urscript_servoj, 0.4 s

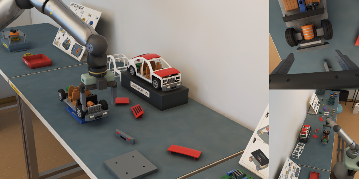R joints 10 49 -51 89 40 63 -154, 462 -390 95, -1 0 -100, 99 -12 -1, 103. Torso joints 525. Base. Camera -82 -1468 671, 50 77 -39, 84 -54 0
servoj([0.1780, 0.8501, -0.8879, 1.5458, 0.7058, 1.0937, -2.6887])
rq_move(17)
set_torso([0.525])
set_base([0.000, 0.000, 0.0000])

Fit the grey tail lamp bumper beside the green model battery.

servoj([0.2634, 0.9984, -0.9597, 1.3410, 0.8185, 1.2129, -2.1810])
rq_move(1)
